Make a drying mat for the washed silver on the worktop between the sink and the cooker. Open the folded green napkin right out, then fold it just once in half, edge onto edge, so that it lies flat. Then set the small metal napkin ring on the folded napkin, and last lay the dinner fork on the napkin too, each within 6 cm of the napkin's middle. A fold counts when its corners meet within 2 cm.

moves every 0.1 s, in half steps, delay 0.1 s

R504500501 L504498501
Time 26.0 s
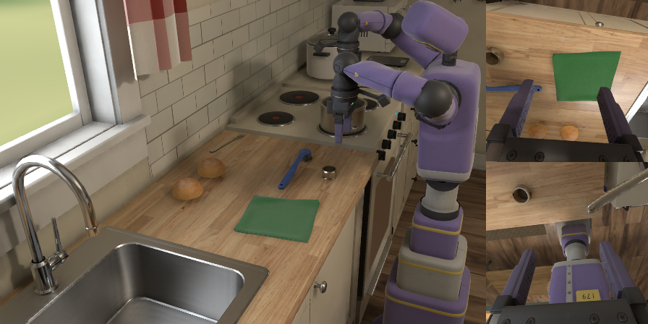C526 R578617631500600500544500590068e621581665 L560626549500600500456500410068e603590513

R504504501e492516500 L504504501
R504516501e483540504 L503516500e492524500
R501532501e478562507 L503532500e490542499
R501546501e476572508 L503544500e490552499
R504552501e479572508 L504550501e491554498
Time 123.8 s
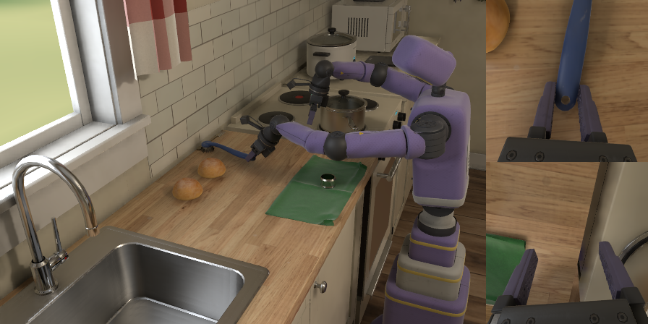C526 R554659663476597504518500598066e618625679 L498678629449577539561500579023e563643571

L487498475500512500500
L495498485
hold
hold
hold
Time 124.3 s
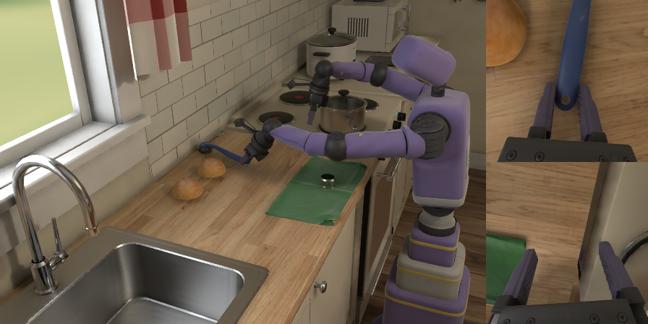C526 R554659663476597504518500598066e618625679 L495678626452577542566500575023e563643571

hold
hold
hold
L510496498
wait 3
L525494511505500507508
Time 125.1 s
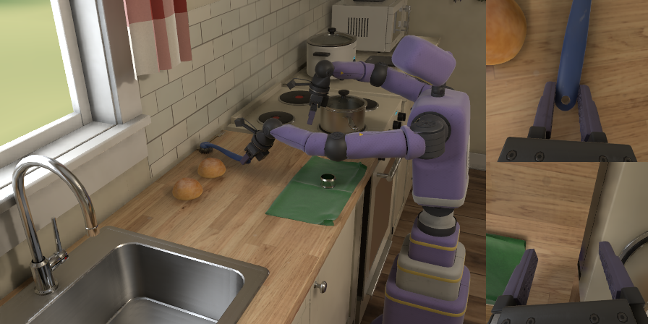C526 R554659663476597504518500598066e618625679 L495678626452577542566500575023e563643571

L542490528509500511500
L553484543515500516500
L557480557518498522500
L554476565521496524500
L547476564521496522500
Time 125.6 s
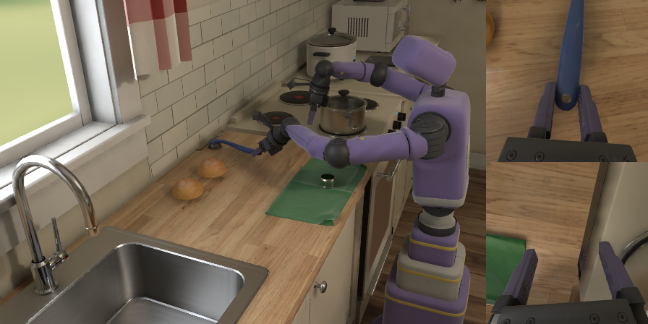C526 R554659663476597504518500598066e618625679 L507674638438561550564501577023e563646564

L538480556518498519500
L531482544515498519500
L523486531512498514508e503510521
L518490522508500510500e501504520
L512494511
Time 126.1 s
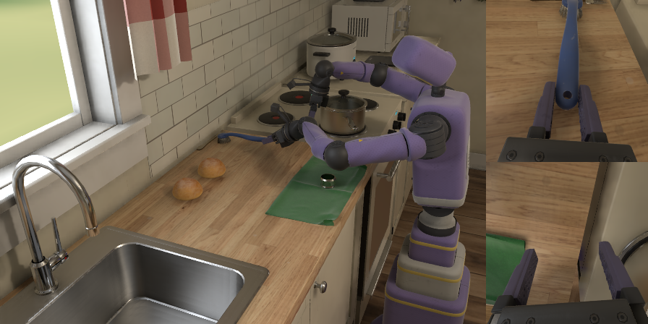C526 R554659663476597504518500598066e618625679 L514670649430546555562500579024e564649568

hold
L501498499501500501500
hold
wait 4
L501500499
hold
